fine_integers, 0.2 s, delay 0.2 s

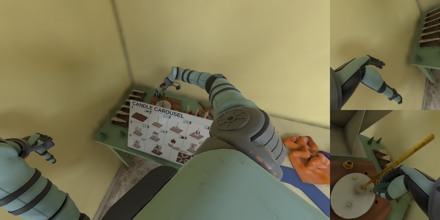R 519 -418 114, 2 3 -100, 49 87 4, 17, tips 13 24 105, 20 53 105, 5 54 105. L 441 154 264, 0 0 -100, -100 0 0, 81, tips 13 10 103, 18 -89 104, 3 -90 105. Base. Head -41 49. Camera 72 -53 667, 47 -43 -77, -66 -75 3
51853,-41836,11445,7886,30310,580,1661,1266,2412,10451,1964,5259,10506,497,5407,10538,44064,15419,26407,22216,-22201,-57,8060,1276,1033,10332,1781,-8903,10426,345,-8951,10525,0,0,0,-7189,8501

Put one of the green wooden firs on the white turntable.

51798,-41533,11344,7702,30362,631,162,1235,2813,10357,1940,5131,10472,497,5106,10437,44057,15399,26415,22215,-22202,-35,8060,1276,1033,10332,1781,-8903,10426,345,-8951,10525,4,0,2,-7183,8502
